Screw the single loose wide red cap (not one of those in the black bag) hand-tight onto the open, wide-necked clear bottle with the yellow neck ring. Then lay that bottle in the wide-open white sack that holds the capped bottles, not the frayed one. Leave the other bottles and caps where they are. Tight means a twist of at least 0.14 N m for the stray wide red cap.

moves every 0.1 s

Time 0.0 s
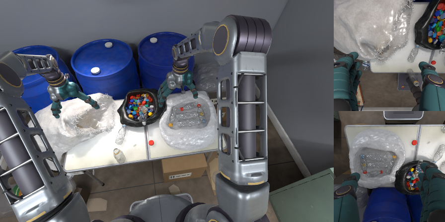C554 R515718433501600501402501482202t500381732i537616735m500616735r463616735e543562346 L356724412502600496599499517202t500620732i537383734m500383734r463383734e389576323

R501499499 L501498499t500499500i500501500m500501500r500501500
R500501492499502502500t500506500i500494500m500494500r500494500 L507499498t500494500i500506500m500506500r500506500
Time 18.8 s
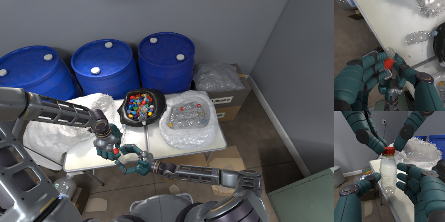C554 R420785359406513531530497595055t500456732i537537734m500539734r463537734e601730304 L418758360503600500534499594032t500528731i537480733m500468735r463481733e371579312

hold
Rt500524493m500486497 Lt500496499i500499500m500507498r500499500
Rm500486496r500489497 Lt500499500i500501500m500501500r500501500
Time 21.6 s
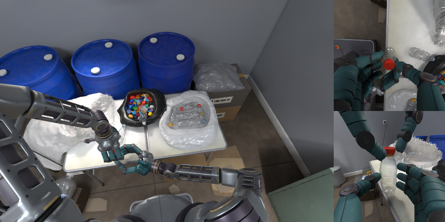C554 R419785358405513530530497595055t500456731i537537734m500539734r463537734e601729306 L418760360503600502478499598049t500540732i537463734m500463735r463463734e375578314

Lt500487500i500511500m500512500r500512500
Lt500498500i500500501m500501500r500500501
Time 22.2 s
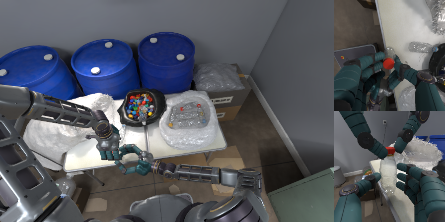C554 R419785358405513530530497595055t500456732i537537734m500539734r463537734e601729306 L419760360503600501508499600034t500529730i537475732m500466735r463475733e373579314

L499499499500543500500i500506499m500515496r500507499
L500499499500543500500t500485495i500504499m500517495r500504499
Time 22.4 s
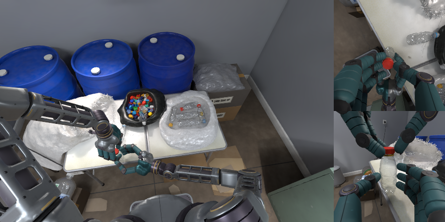C554 R419785358406513530530496595055t500456732i537536734m500539734r463537733e601729305 L419760359503600499537499593034t500527729i537478732m500465735r463478732e372581314

L499499498500540500500i500503499m500519495r500503499
L499499499500527500500t500485495i500503499m500520494r500502499
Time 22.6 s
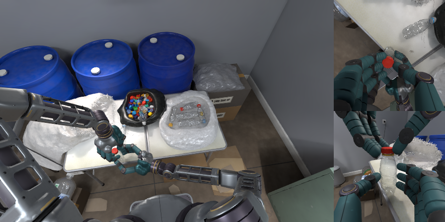C554 R419785359406514530530497595055t500456732i537537734m500539734r463536733e601730304 L419760358503600498560500580029t500526729i537478732m500468734r463480731e371581313

Rt500525492i500488496r500491498 Li500505499m500518495r500502500
L498499501r500502500
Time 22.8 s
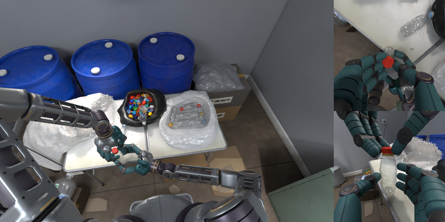C554 R419785359406514531531497595055t500456732i537537734m500539734r463536733e601730304 L419760358503600498564500577029t500526729i537478732m500469734r463481731e371582313

L498499501501500500500
hold
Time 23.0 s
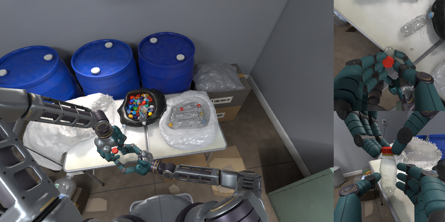C554 R419785359406514531531497595055t500456732i537537734m500539734r463536733e601730303 L419760358503600498563499577029t500526729i537479732m500469734r463482731e371582313

hold
Lt500493498i500503499m500508498
Lt500499500i500500501m500500501
Lt500501500i500499500m500499500r500499500
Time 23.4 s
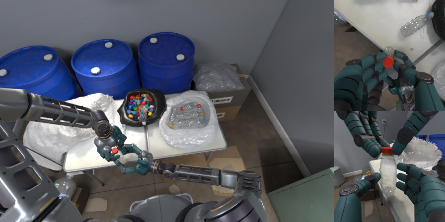C554 R419785359406514531531497595055t500456732i537537734m500539734r463537733e601730303 L419760359503600498563499577031t500527730i537478733m500468735r463482731e371581313

Lt500501500i500498500m500498500r500498500
Lt500502499i500497499m500499499r500497500
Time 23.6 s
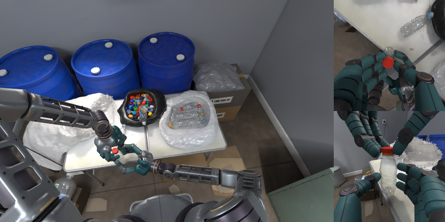C554 R419785359406514530530497595054t500456732i537537734m500539734r463537733e601730304 L419760359503600498564499577034t500528730i537477732m500466735r463481731e371581313

Lt500502499i500496500m500498499r500496500
Lt500511501i500488502m500492500r500486502
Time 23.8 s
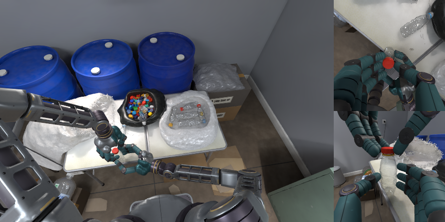C554 R419785359406514530530497595054t500456731i537537734m500539734r463537733e601729305 L419760359503600498564499577037t500530730i537475732m500464734r463478731e371582313

Lt500520502i500482502m500485500r500479503
Lt500524502i500482502m500484500r500479503
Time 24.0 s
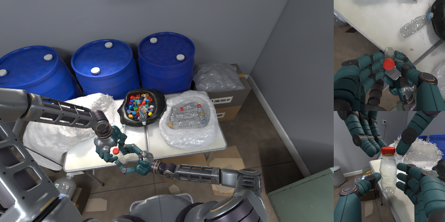C554 R420785358406513530530497595054t500456731i537537734m500539734r463537734e601729305 L418760359503600498564499577058t500541731i537463734m500455735r463465733e370582313

Lt500513501i500488501m500493500r500486502
Lt500504500i500494500m500501500
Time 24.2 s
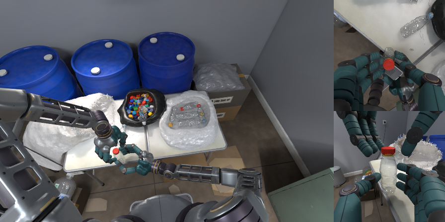C554 R419785358405513530530497595054t500456731i537537734m500539734r463537734e601729306 L418760359503600498564499577072t500551732i537456734m500450734r463456735e370582313

Li500497500r500497500
L501492499500499500500r500498500
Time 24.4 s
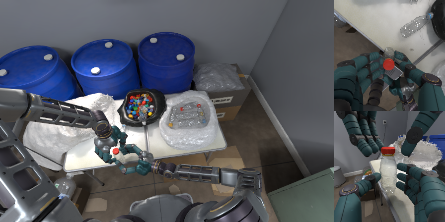C554 R419785358405513530530497595054t500456731i537537734m500539734r463537734e601729306 L418760359503600498564499577069t500550732i537455734m500453734r463455735e370581313

L501481499500496500500
L500465499500492500500e500479483
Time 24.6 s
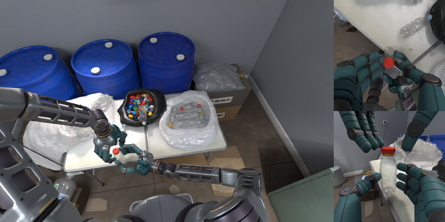C554 R420785358405513530530497595054t500456731i537537734m500539734r463537734e602729306 L419756359503600499561499579068t500550732i537454734m500453734r463454735e371579311

L500451498500489500500e502469475
R501492499 L495443496500487500500e502463467
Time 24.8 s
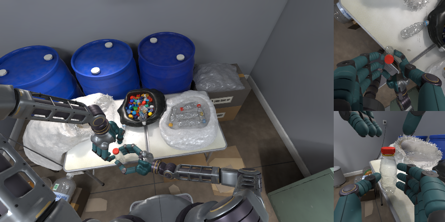C554 R420785358405513530530497595054t500456731i537537734m500539734r463537734e602729306 L418746359503600500554498584068t500549732i537454734m500453734r463454735e371573306

R501482499500500499500e505501492 L489443493499486500500
R500475500500500498500e507502488 L484454491499486500500
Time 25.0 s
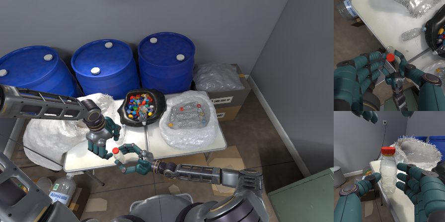C554 R420782358406514530530497595054t500456731i537537734m500539734r463537734e602729305 L415735358503600500545498589068t500549732i537454734m500454734r463454735e372564298

R500475499e506502490 L484471491499489499500
R500478500500500499500e505500494 L486484493499492499500
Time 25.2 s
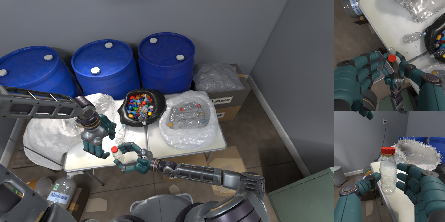C554 R419777359406515529529496596054t500456731i537537734m500539734r463537734e604730302 L412730356504600501539498592068t500549732i537454734m500454734r463454735e373559292

R500479499e506493508 L487489494499494500500
R500478499500499500500e507474538 L488488494499494500500
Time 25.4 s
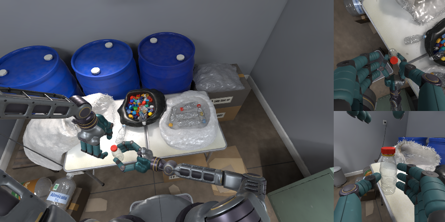C554 R420773359406516530529497596054t500456731i537537734m500539734r463537734e605730300 L410728355504600501535498594068t500549732i537454734m500454734r463454735e373557289

R501480498500499499500 L488487493499494500500
R501477500501499498500e504460552 L486486493499493500500
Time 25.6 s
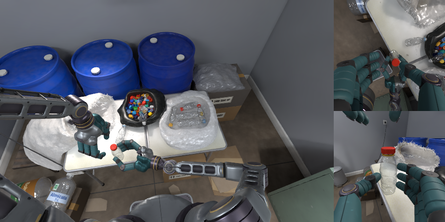C554 R420770358406517529529497596054t500456731i537537734m500539734r463537734e607722311 L407725354504600500531498595068t500549732i537454734m500454734r463454735e372555285

R504471502500499497500e505455551 L479482489499490500500
R509463506500499497500e508445551 L471477484500487500500
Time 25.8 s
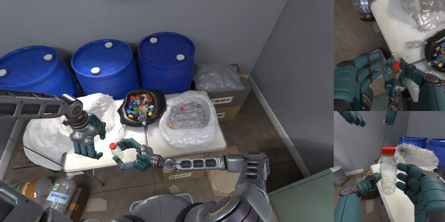C554 R421764359406519529529496596054t500456731i537537734m500539734r463537734e608713321 L402722352504600500523499597068t500549732i537454734m500454734r463454735e373553281

R514463509500498495500e507436552 L469475483500487500500
R516471510500497492500e503429550 L474479486500489500500
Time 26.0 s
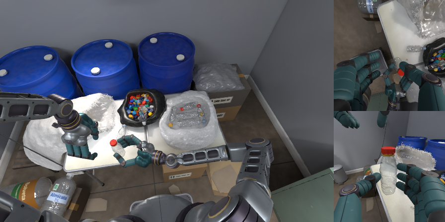C554 R424758362407523528528495596054t500456731i537537734m500539734r463537734e609699333 L396717349504600501514498599068t500549732i537454734m500454734r463454735e374548275

R517480512499497490500 L478484489499491500500
R518483515499497489500 L480486491499492500500
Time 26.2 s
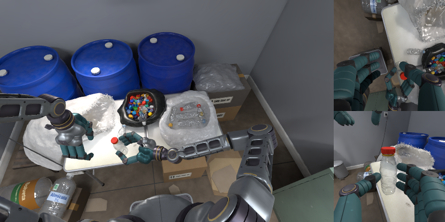C554 R428755364408531526526494596054t500456731i537537734m500539734r463537734e609683343 L392714347504600501508498600068t500549732i537454734m500454734r463454735e375546270

R523485518499496488500 L482487491499493501500
R527485520500496487500e493417528 L485488491499493501500
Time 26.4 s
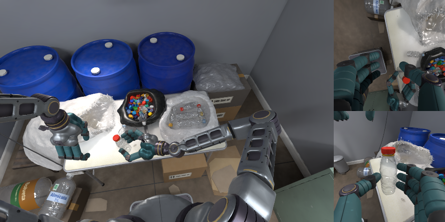C554 R433753367411538524523492597054t500456731i537537734m500539734r463537734e608667351 L389712346504600501503499600068t500549732i537454734m500454734r463454735e376545267

R531487522499496486500e493415521 L489490493500494501500
R533487522499496486500e489415516 L493493495
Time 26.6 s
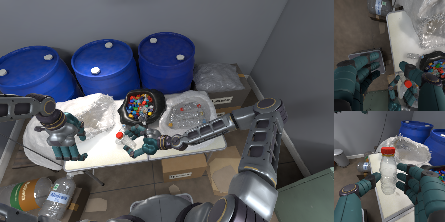C554 R439751372414547521520491598054t500456731i537537734m500539734r463537734e606650355 L386710345504600502499498600068t500549732i537454734m500454734r463454735e377543265

R534488524499496485500e484411512
R536488526499496483500e478411507
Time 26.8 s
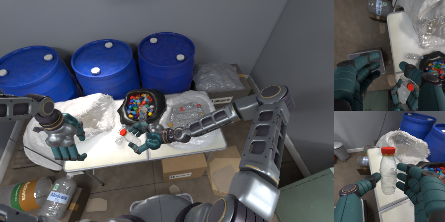C554 R446750376419555519516490598054t500456731i537537734m500539734r463537734e604634357 L385711344504600502499498600068t500549732i537454734m500454734r463454735e377543264

R539488529498496482500e469408503
R542489530498495481500e461408499
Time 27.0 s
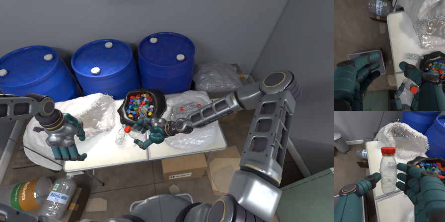C554 R455748382425564516512489599054t500456731i537537734m500539734r463537734e600616358 L386710344503600501499499600068t500549732i537454734m500454734r463454735e377543264

R543489531498495480500e458416495
R544491531499496479500t500524493i500487496m500485496r500491499
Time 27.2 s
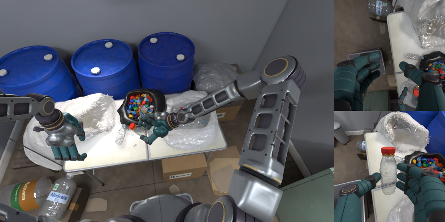C554 R463746388433573513507489599054t500456731i537537734m500539734r463537734e594600356 L386710344503600501499499600068t500549732i537454734m500454734r463454735e377543264

R544493532499496479500
R545495532498496479500
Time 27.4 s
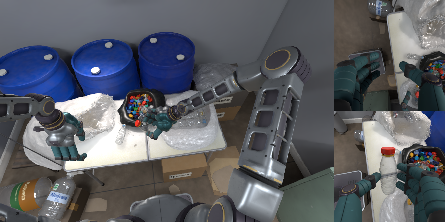C554 R472745394443582510503489599054t500456731i537537734m500539734r463537734e589590354 L386710345503600501499499600068t500549732i537454734m500454734r463454735e377543264

R547497534498496480500e482478497
R547499534499497481500e484486500
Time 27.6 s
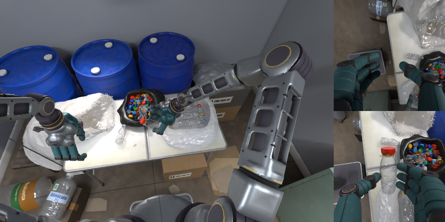C554 R482745401453588507498491600054t500456731i537537734m500539734r463537734e587585353 L386710344503600501499499600068t500549732i537454734m500454734r463454735e377543264

R547501533499497481500
R547503533499497481500
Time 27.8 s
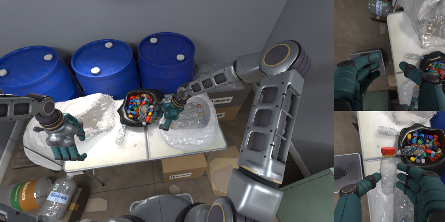C554 R491746407464593505495492600054t500456731i537537734m500539734r463537734e585584353 L386710344503600501499499600068t500549732i537454734m500454734r463454735e377543264

R547504533500497481500
R547506533500497481500e473500509
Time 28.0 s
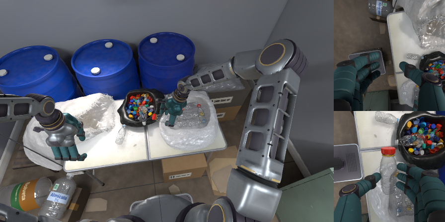C554 R500747414475597504491494599054t500456731i537537734m500539734r463537734e583584354 L386710344503600501499499600068t500549732i537454734m500454734r463454735e377543264

R547507532500496481500e471503511
R547508532500496481500e469508514
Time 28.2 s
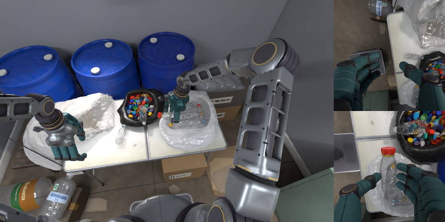C554 R510748420486599502487496599054t500456731i537537734m500539734r463537734e578584356 L386710344503600501499499600068t500549732i537454734m500454734r463454735e377543264

R546510531500497481500e468512516
R544514531500497482500e471518516
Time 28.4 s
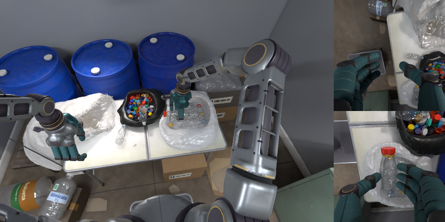C554 R519751426497600501485499599054t500456731i537537734m500539734r463537734e573587358 L386710344503600501499499600068t500549732i537454734m500454734r463454735e377543264

R543519530500498485500e478525516
R541523527501499489500e486527514
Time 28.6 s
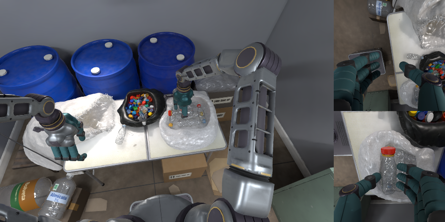C554 R527754432506600499483501599054t500456731i537537734m500539734r463537734e570591361 L386710344503600501499499600068t500549732i537454734m500454734r463454735e378542264

R535524522502499492500
R528523516502499494500
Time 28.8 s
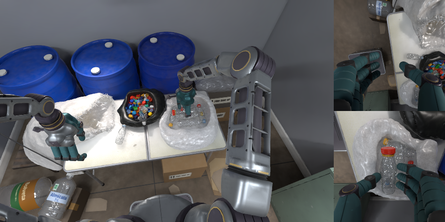C554 R533759436509600499482502598054t500456731i537537734m500539734r463537734e568596363 L386710344503600501499499600068t500549732i537454734m500454734r463454735e377542263

R521519511
R514512507502500497500
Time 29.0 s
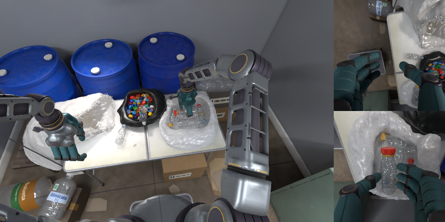C554 R536763439511599500482502598054t500457731i537537734m500539734r463537735e568600365 L386710344503600501499499600068t500549732i537454734m500454734r463454735e377542263

R509505502
hold
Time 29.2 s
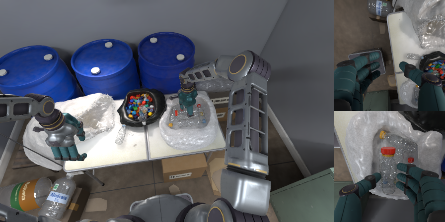C554 R538763439512599500482502598054t500457731i537537734m500539734r463537735e568601365 L386710344503600501499499600068t500549732i537454734m500454734r463454735e377542263

hold
hold
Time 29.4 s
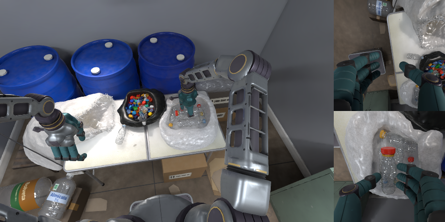C554 R538763439513599501482501598054t500457731i537537734m500539734r463537735e568601365 L386710344503600501499499600068t500549732i537454734m500454734r463454735e377543264

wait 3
R501499499
hold
hold
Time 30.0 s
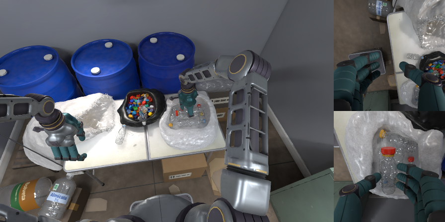C554 R538764439513599501482501598054t500457731i537537734m500539734r463537735e568601365 L386710344503600501499499600068t500549732i537454734m500454734r463454735e377543264

hold
R501508501
R501519503
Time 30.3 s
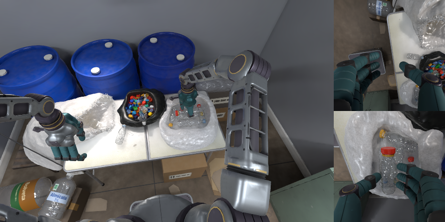C554 R538764440513599501482501598054t500457731i537537734m500539734r463537735e568602366 L386710344503600501499499600068t500549732i537454734m500454734r463454735e377543264

R501532504
R500537505
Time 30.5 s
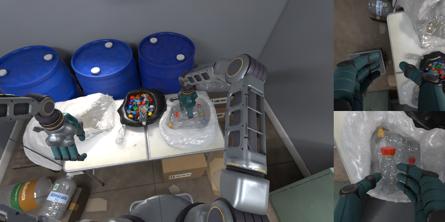C554 R538771441513599500482502598054t500457731i537537734m500539734r463537735e567608367 L386710344503600501499499600068t500549732i537454734m500454734r463454735e377543264

R500535502e490531509
R501528500
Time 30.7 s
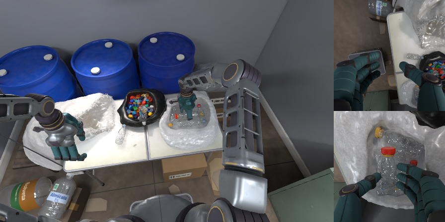C554 R538779441513599500482503598054t500457731i537537734m500539734r463537735e566614369 L386710344503600501499499600068t500549732i537454734m500454734r463454735e377542263

R501518499
R502512499
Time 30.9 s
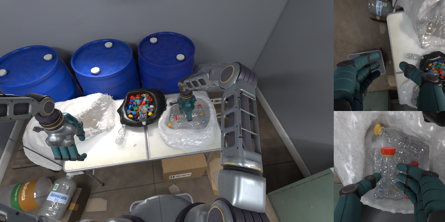C554 R538783441513599500482502598054t500457731i537537734m500539734r463537734e565617370 L386710344503600501499499600068t500549732i537454734m500454734r463454735e378542264

R501506499
hold
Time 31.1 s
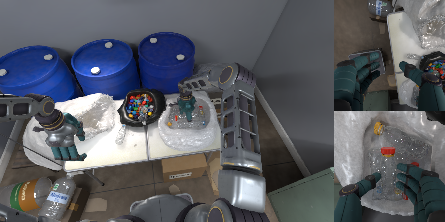C554 R538784442513599501482502598054t500457731i537537734m500539734r463537734e564618370 L386710344503600501499499600068t500549732i537454734m500454734r463454735e377542264

hold
hold
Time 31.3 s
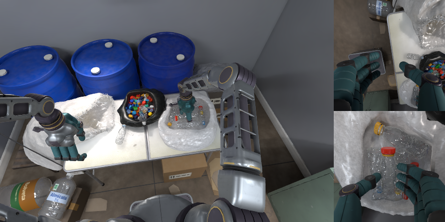C554 R538784442513599501482501598054t500457731i537537734m500539734r463537734e564618370 L386710344503600501499499600068t500549732i537454734m500454734r463454735e377543264

Rt500516496i500491498m500490498r500494499
Rt500504500i500498500m500498500r500498500
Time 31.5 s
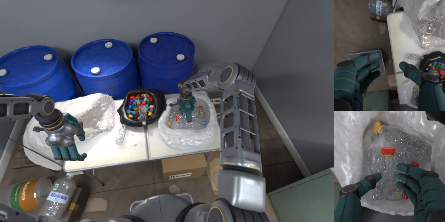C554 R538784442513599501482501598054t500456731i537537734m500539734r463537734e564618370 L386710344503600501499499600068t500549732i537454734m500454734r463454735e377543264

Rt500499500i500501500m500501500r500501500
Rt500499500i500501500m500501500r500502500
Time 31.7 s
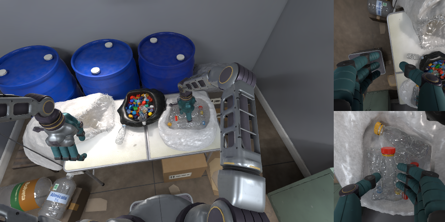C554 R538784442513599501482501598057t500455732i537538734m500540735r463537734e564618370 L386710344503600501499499600068t500549732i537454734m500454734r463454735e377543264

R501501498t500499500i500502500m500502500r500502500
Rt500499500i500502500m500502500r500503500
